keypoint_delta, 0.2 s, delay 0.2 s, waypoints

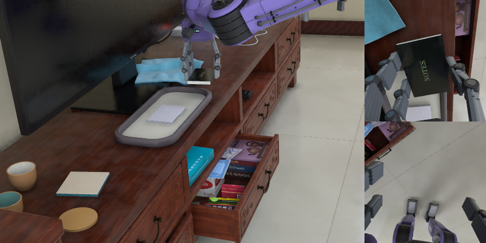R 358 434 1613, 0 100 0, 92 0 40, 128. L 16 579 1616, 0 100 1, 96 1 -26, 69. Camera 924, -3 41 91, 100 8 0

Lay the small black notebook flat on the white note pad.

R500500500495501498504500502 L439500410492499499511501500
